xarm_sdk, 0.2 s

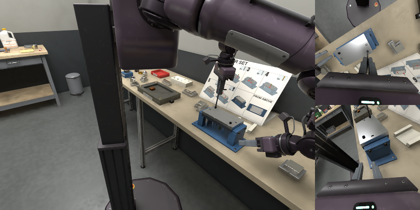R 407 -165 68, -40 72 -57, 92 28 -28, 26. L 383 48 192, 0 0 -100, 12 99 0, 5. Base. Camera -7 -592 510, 13 86 -49, 99 -15 1
right.set_servo_cartesian([407.1, -165.5, 67.8, -153.7, -50.6, 86.1])
right.set_gripper_position(198)
left.set_servo_cartesian([383.0, 47.9, 192.3, 180.0, -0.1, 173.2])
left.set_gripper_position(36)
base.move(0.0, 0.0, 0.0)

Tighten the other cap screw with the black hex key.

right.set_servo_cartesian([407.0, -165.6, 67.8, -153.7, -50.6, 86.1])
left.set_servo_cartesian([383.0, 46.6, 191.0, 180.1, -0.1, 173.2])
left.set_gripper_position(33)
base.move(-0.1, -0.2, 0.0)
